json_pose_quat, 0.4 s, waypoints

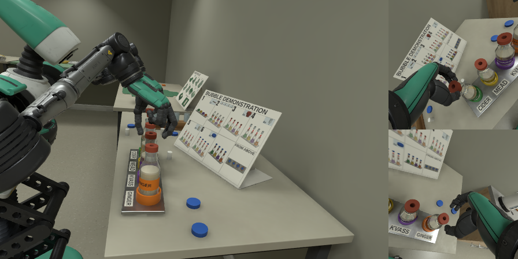R 452 -209 1017, 0 0 -100, 98 -19 0, 47, tips 15 15 124, 24 78 125, 6 78 125, -10 40 66, -21 39 59. L 467 92 1000, 0 0 -100, -94 34 0, 25, tips 15 -27 124, 24 -66 125, 6 -68 125, -11 -43 56, -22 -42 51. Base. Camera 385 -835 1231, 26 92 -30, 96 -24 12
{"right": {"position": [0.452, -0.209, 1.017], "rotation": [0.002, 0.771, 0.637, 0.000], "gripper": 0.047, "thumb": [0.015, 0.015, 0.124], "index": [0.024, 0.078, 0.125], "middle": [0.006, 0.078, 0.125], "ring": [-0.010, 0.040, 0.066], "little": [-0.021, 0.039, 0.059]}, "left": {"position": [0.467, 0.092, 1.000], "rotation": [0.000, 0.574, -0.819, -0.001], "gripper": 0.025, "thumb": [0.015, -0.027, 0.124], "index": [0.024, -0.066, 0.125], "middle": [0.006, -0.068, 0.125], "ring": [-0.011, -0.043, 0.056], "little": [-0.022, -0.042, 0.051]}, "base": [0.000, 0.000, 0.000]}

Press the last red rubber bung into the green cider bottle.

{"right": {"gripper": 0.048, "thumb": [0.014, 0.015, 0.124], "index": [0.024, 0.079, 0.125], "middle": [0.006, 0.079, 0.125]}, "left": {"position": [0.469, 0.090, 0.986], "gripper": 0.009, "thumb": [0.018, -0.063, 0.109], "index": [0.022, -0.050, 0.120], "middle": [0.006, -0.049, 0.117], "ring": [-0.011, -0.043, 0.055]}}
